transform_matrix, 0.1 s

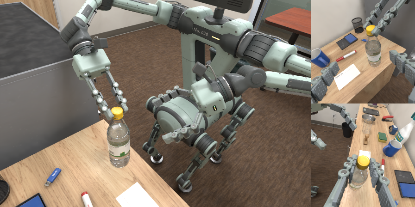R 647 114 215, 6 85 -53, 100 -7 0, 30. L 580 208 204, 74 -45 -50, -52 -86 0, 116. Camera 861 463 581, -55 -53 -65, -74 67 7
right matrix: 0.039 0.997 0.061 0.647 0.529 -0.072 0.846 0.114 0.848 -0.001 -0.530 0.215; gripper: 0.030
left matrix: 0.429 -0.517 0.741 0.580 -0.255 -0.856 -0.449 0.208 0.867 0.004 -0.499 0.204; gripper: 0.116

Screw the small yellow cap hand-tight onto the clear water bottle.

right matrix: 0.040 0.997 0.059 0.649 0.530 -0.072 0.845 0.115 0.847 -0.002 -0.531 0.215; gripper: 0.000
left matrix: 0.429 -0.516 0.741 0.580 -0.255 -0.856 -0.449 0.208 0.867 0.004 -0.499 0.203
